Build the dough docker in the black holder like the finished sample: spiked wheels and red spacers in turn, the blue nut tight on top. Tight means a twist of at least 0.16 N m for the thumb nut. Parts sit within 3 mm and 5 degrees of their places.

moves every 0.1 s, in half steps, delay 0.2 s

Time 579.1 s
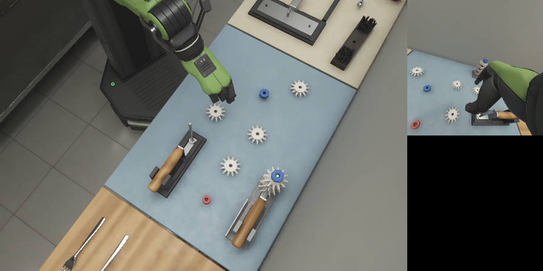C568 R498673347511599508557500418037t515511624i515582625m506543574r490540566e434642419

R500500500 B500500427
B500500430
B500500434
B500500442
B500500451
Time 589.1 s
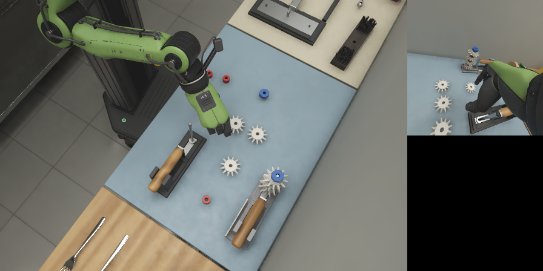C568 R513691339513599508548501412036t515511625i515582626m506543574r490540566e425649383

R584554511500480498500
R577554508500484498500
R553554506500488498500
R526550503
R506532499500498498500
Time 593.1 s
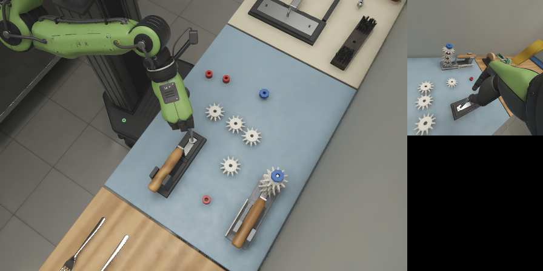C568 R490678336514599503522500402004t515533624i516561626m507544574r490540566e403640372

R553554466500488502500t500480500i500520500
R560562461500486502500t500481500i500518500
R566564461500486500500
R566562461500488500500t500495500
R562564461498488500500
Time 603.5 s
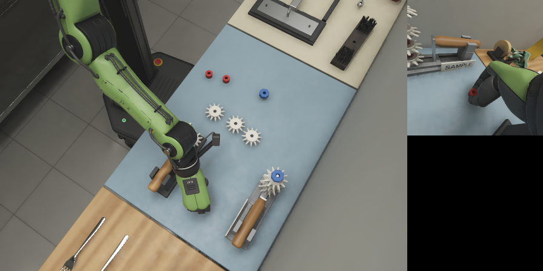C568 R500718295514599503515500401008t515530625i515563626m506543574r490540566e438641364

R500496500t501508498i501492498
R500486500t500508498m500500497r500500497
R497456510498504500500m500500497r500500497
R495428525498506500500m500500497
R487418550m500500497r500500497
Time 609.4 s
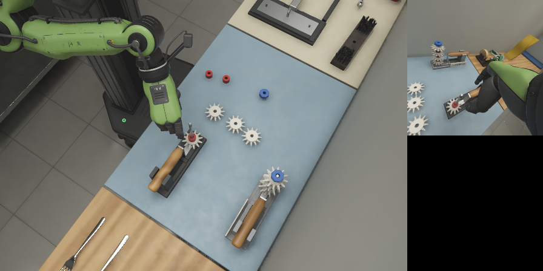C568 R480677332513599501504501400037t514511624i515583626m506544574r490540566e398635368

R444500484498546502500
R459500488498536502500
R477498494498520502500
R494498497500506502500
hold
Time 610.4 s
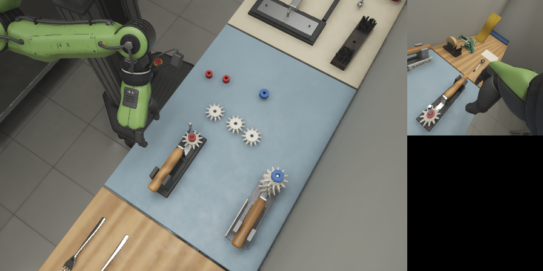C568 R468677328511599497468500405038t514511624i515583626m506544574r490540566e396632365

R502500502 B500500540
B500500549
B500500558
R502498502 B500500565
B500500571
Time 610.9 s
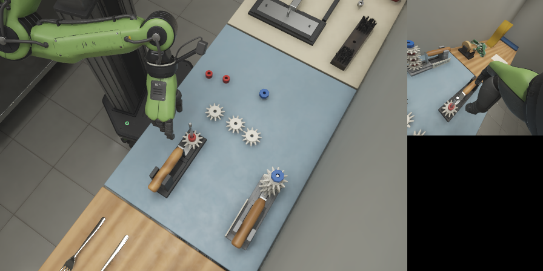C568 R487677336511599499484500401038t514511624i515583626m506544574r490540566e410632360

B500500574
B500500577
R500500500 B500500578
B500500577
B500500573
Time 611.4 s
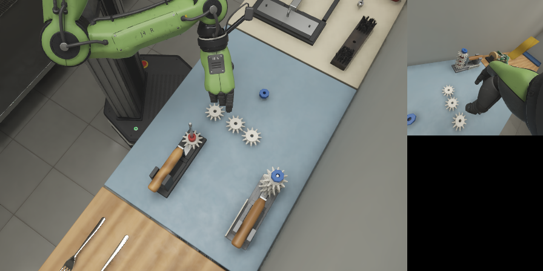C568 R519677356511599502512501401038t514511624i515583626m506544574r490540566e438632358

B500500569
B500500562
B500500555
B500500546
B500500536
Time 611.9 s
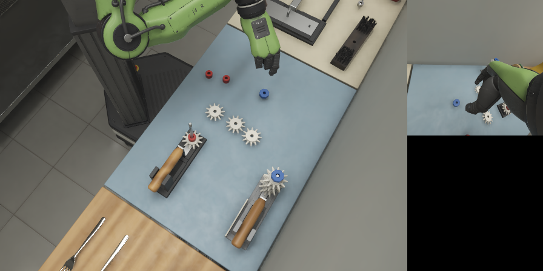C568 R542677383510599505538500408038t514511624i515583626m506544574r490540566e462632362

R498500498 B500500525
B500500513
R498500498
hold
hold
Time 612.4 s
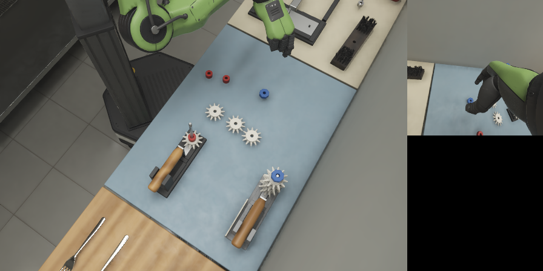C568 R547677390510599505544500410038t514511624i515583626m506544574r490540566e470632365

hold
hold
R495518490498488500500
R490536479496476500500
R486550467496464502500
R482558462496456502500
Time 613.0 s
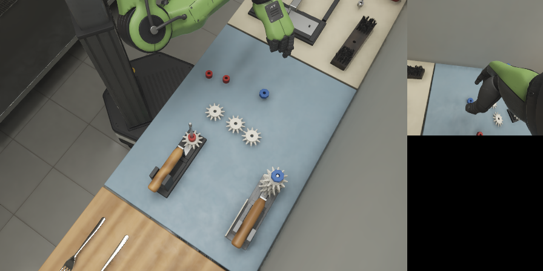C568 R546680388509599505549500413038t515511624i515583626m506544574r490540566e467629362

R479560458496452504500
R479558456498452504500
R479556452500452504500
R477552450502452504500
R475544450502452504500
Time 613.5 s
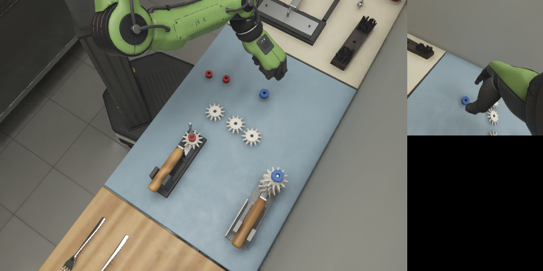C568 R540695377504600505581500441038t515511624i515583626m506544574r490540566e462614350

R471536451502454504500
R466534449504454504500
R463534450504454502500
R458528448504454500500
R457520450506458495500
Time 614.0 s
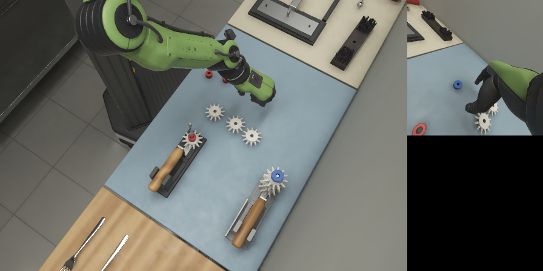C568 R531708362497600507599504486038t515511624i515583626m506544574r490540566e462605345

R463512458504466496500
R470506467502474496500
R484502482502486496500
hold
R500498502500500500500
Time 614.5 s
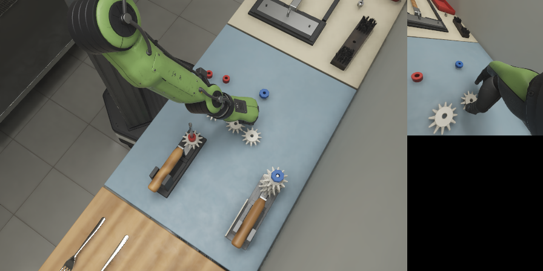C568 R522711351498600509599501515038t515511624i515583626m506544574r490540566e460604344

hold
R500502500500502500500
R498512496500510500500
R495524494500520500500
R498528496500522500500
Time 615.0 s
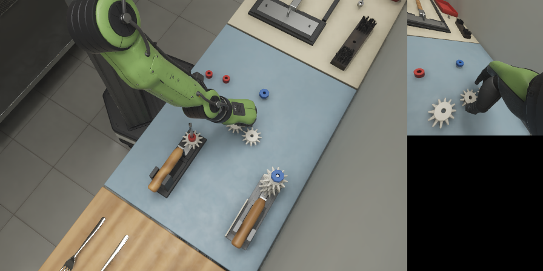C568 R522711351498600509599500514038t515511624i515583626m506544574r490540566e459605345

R500524498500518500500t500505500i500498500
R500514500500512500500t500513500i500490500
R500508500i500489500
Rt500511500i500488500
Rt501510500i501485500
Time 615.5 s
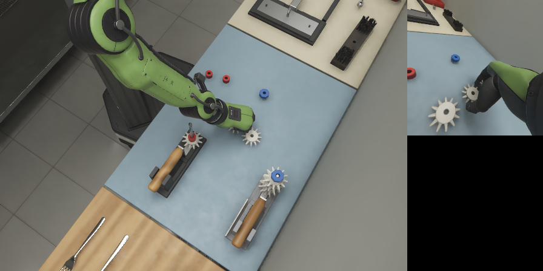C568 R521717350500600510600500498027t514518625i515578626m506544574r490540566e456611348

Rt500507500i500490499
Rt501502499i501494498
Rt501506498i501492497m501500497r500500497
R498498500500498500500t501505498i501494498
R498490500500494500500t501510498i501491498m500500497r500500497
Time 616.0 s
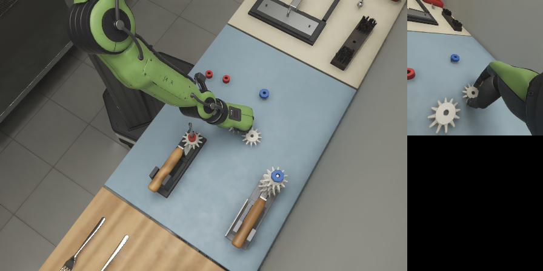C568 R521717350500600510600500498020t515522625i515570626m506544574r490540566e456611348

R502478504500484500500t500509499i500492499m500500497r500500497
R511468511500480500500t500507499i500493499m500500497
R534468541498500504500m500500497r500501498
R556468573498526504500
R561464586498538502500
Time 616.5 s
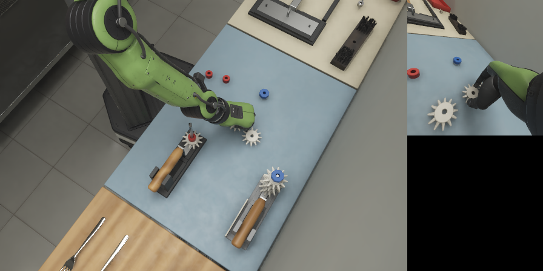C568 R523712352499600509600501508019t515523625i514570626m507544569r490540561e460605345

R559458584498542498500
R553452581498542496500t500508499i501492499
R547450580497542494500i501491498
R542444578497544494500t501509498i502490498m500500499r500501499
R540436576500546496500m500500498r500501498
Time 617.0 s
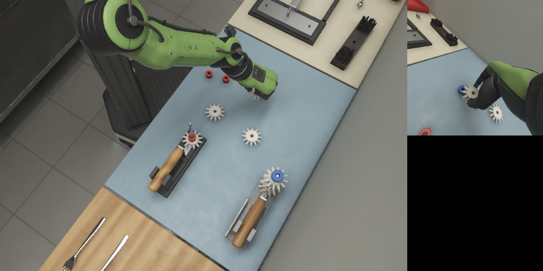C568 R539701374502600508596500472019t515523625i514570626m506544567r490541560e462611348

R540428574504546496500
R542424570506544497500t500509498r500500498
R532432557506538499500m500501499
R520448540506528501500
R510470521504516502500
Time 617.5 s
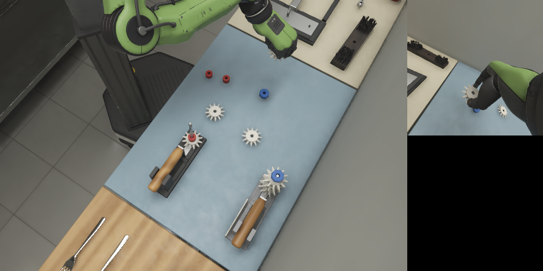C568 R551682394510599508576498435019t515523624i515569626m506544566r490542558e467630363

Rt501508499
Rt501506499i501493499m500499501r500500501
Rm500499502r500500502
R500500500
Rt500508499i500493499m500500502 B500500494
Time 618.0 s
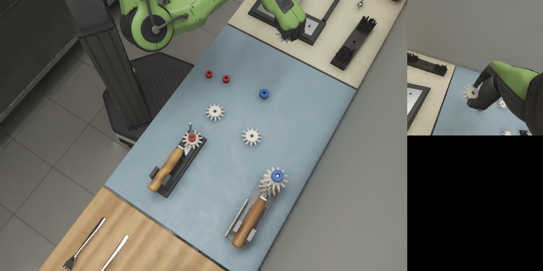C568 R553677398510599509569500427019t515522625i515569626m506544565r490542558e470634367

B500500483
B500500469
R498500498500500500500 B500500457
R498500496 B500500447
B500500439
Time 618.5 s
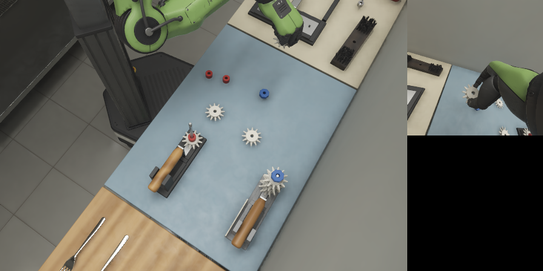C568 R549677391510599508564500423019t514523625i515570626m507544567r490542559e462634364

B500500432
B500500427
B500500424
B500500424
B500500425
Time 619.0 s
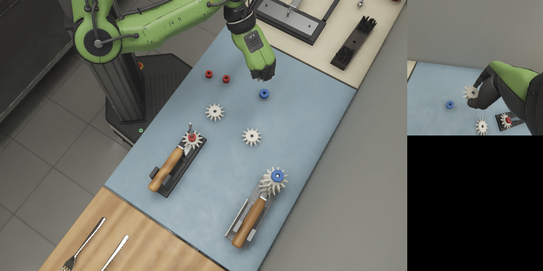C568 R529677363512599505543500410019t514523625i514570626m507544567r490542559e438633359

B500500429
B500500436
B500500444
B500500453
B500500464
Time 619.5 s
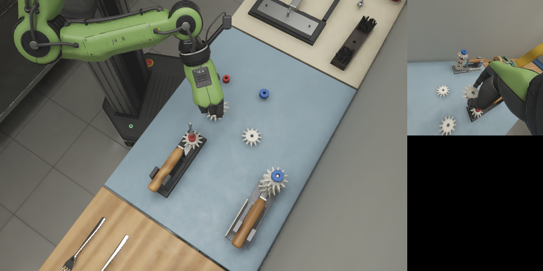C568 R501677341513599502517500401019t514523625i514570626m507544567r490542559e413633361

B500500475
B500500488
R504498502
hold
hold
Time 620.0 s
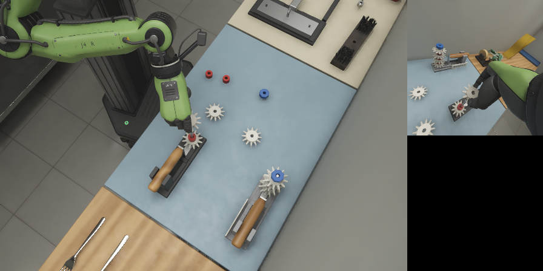C568 R489677335513599501507500400019t514523625i514570626m507544567r490542559e406633363

hold
R498500500
hold
hold
R500514502500492500500
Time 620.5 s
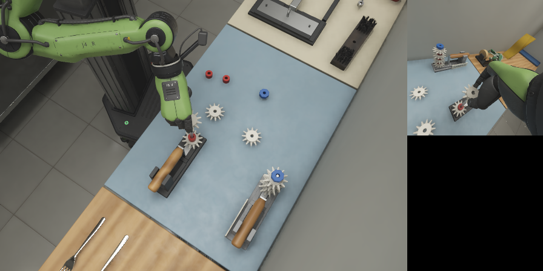C568 R490677335513599501507500400019t514523625i514570626m507544567r490542559e406634363

R498526504500484500500
R498528504500484500500
R498528502500486500500
R502540500500482500500
R502554500500478500500
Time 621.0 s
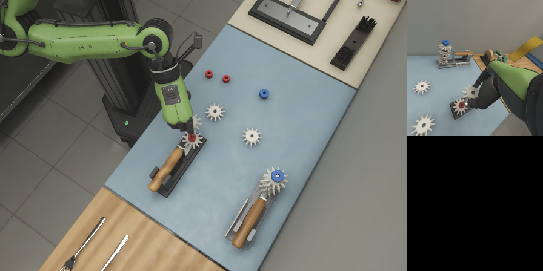C568 R490683336513599503519500402019t514523625i514570626m507544567r490542559e403633365

R502564498500476500500
R500566498500476498500
R500562500500478498500i501492498r500499501
R500552502500482500500t501508498i501491498
R500528500500490500500i501490498m500500499r500500499
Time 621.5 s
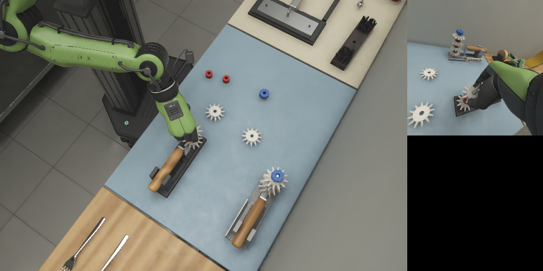C568 R490699336512599506539500408019t514523625i515570626m507544567r490542559e402636370

Ri501491498
Rt501506499i501493499r500500499
R500498500500500500500m500500501r500500501
Rt500505499i501495499m500500501r500500501
Rt500502500i500498500
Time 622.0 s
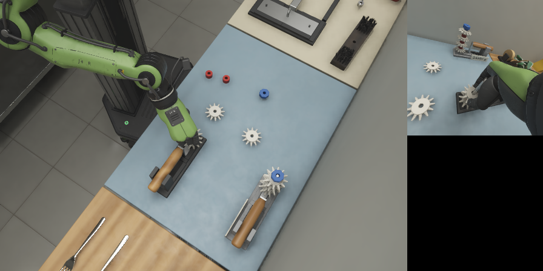C568 R490703336512599506543500410019t515522624i515569626m507544567r490542559e402637371

R500498500t500499500i500501500m500500499r500500499
Rt500498500i500502500
Rt500497500i500503500
Rt500496500i500504500
Rt500493500i500509499m500500504r500499503
Rt500496500i500507499m500500506r500499505
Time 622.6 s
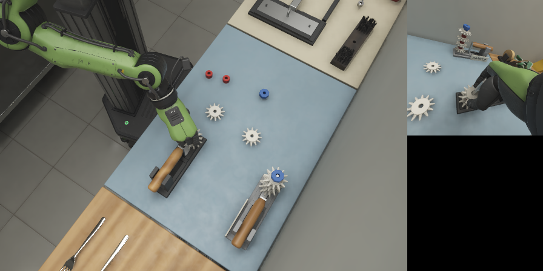C568 R490703336512599506543500410023t515520624i515572626m507544566r490542559e402637371

Ri500504499m500500506r500499506
Rm500500504
hold
Rr500500501
Rr500500501
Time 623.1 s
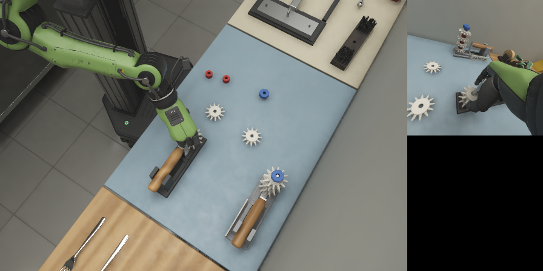C568 R490703336512599506543500410031t514515624i515579625m507544574r490540566e402637371

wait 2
R500466500498506500500
R498430502496510498500m500500501
R501406506496512498500
R505404514494510499500t500503500i500496500
R520438540498494498500t501504500i501496500m500500499
R534484571502476500500i500497500m499500500
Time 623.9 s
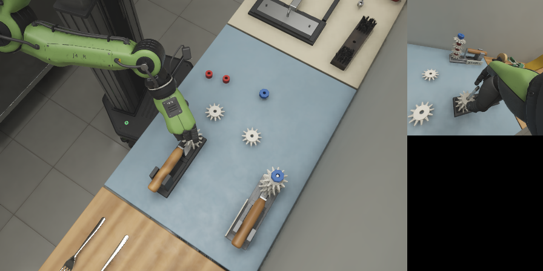C568 R490687336513599502537497407031t514515625i515579625m507544574r490540566e400631364

R541520588506466501500t501504500i501497500
R542542592506462499500t501507499i501493499m500500497r500500497
R542552594506462499500t500499500i500499500m501500500r500500501
R542550594504466498500i499502500m500500501r500500501
R542552594504468498500
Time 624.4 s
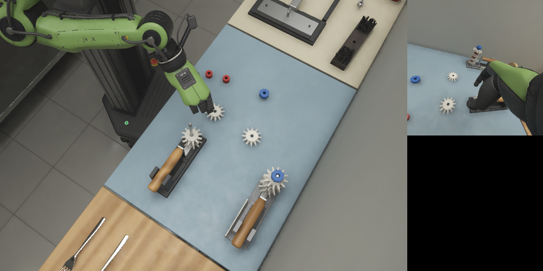C568 R500688356512599508559499419020t516522624i516572625m506544573r490540565e405644383

R542552594504470498500
R544552590504474498500
R541552582502476498500
R529554561502484498500
R514554537502492500500
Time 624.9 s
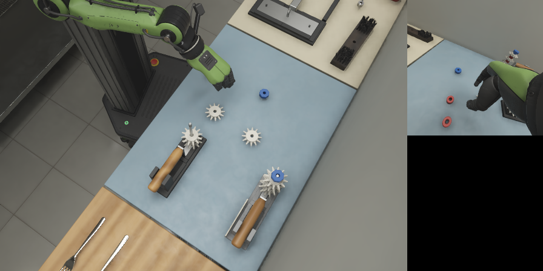C568 R512702380510598514579500439026t515518624i515575625m506543574r490540566e416651409

R504534518502496500500
hold
R500500500
hold
R500502500
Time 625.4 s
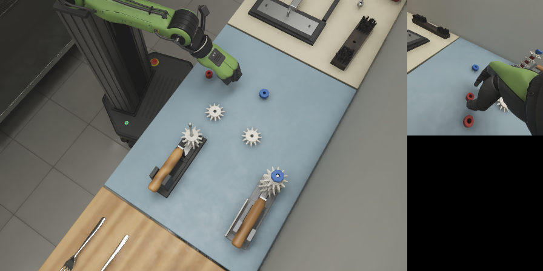C568 R514711387510598515583500444026t515518624i515575625m506543574r490540566e419652413

R500514500
R500528500500500500500
R500530500
R500524500t500505500i500497500
R500516500t500513500i500489500
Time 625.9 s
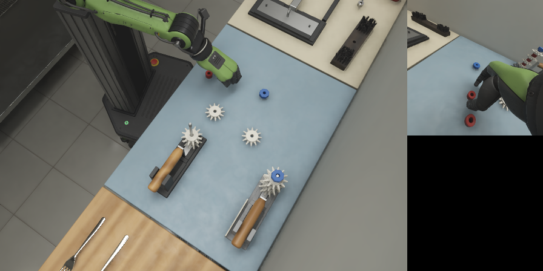C568 R515716387510598515583500444026t515518624i515575625m506543574r490540566e420652413

R500508500
Rt500512500i501489500
R500500500i501491500
Rt500503499i500497499m500500499r500500499
Rt500505498i500495498m500500497r500500497
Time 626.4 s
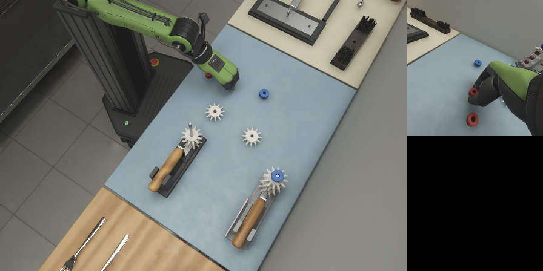C568 R515718387510598515583500444008t515531625i515565626m506543574r490540566e420652412

hold
R498496500t501510497i501491498m500500497r500500497
R498488500m500500497r500500497
R495464494500502500500
R490440485500506500500t500509498m500500497r500500497
